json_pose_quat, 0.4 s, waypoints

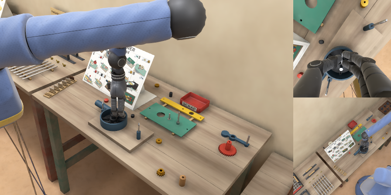R 556 -220 87, 0 -6 -100, -76 -65 3, 0, tips 0 -11 176, 15 10 178, -15 10 178. Base. Camera -59 -1086 889, 55 62 -56, 76 -65 4
{"arm": {"position": [0.556, -0.220, 0.087], "rotation": [0.025, 0.907, -0.420, 0.013], "gripper": 0.000, "thumb": [0.000, -0.011, 0.176], "index": [0.015, 0.010, 0.178], "middle": [-0.015, 0.010, 0.178]}, "base": [0.000, 0.000, 0.000]}

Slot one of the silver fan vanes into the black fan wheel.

{"arm": {"position": [0.557, -0.218, 0.083], "thumb": [0.000, -0.004, 0.173], "index": [0.015, 0.004, 0.176], "middle": [-0.015, 0.004, 0.176]}}
